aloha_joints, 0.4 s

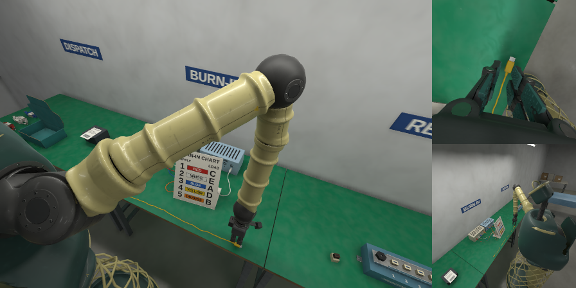R joints 134 51 -41 123 -27 8 71, 278 -635 60, 1 0 -100, -96 28 -1, 23. Torso joints 828. Base. Camera -126 -536 945, 76 4 -65, 10 -99 5
[2.344, 0.888, -0.712, 2.149, -0.469, 0.140, 1.243, 0.20, 0.828, 0.000, 0.000, 0.000]

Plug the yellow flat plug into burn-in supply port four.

[2.310, 0.890, -0.693, 2.150, -0.453, 0.157, 1.247, 0.20, 0.827, 0.000, 0.000, 0.000]
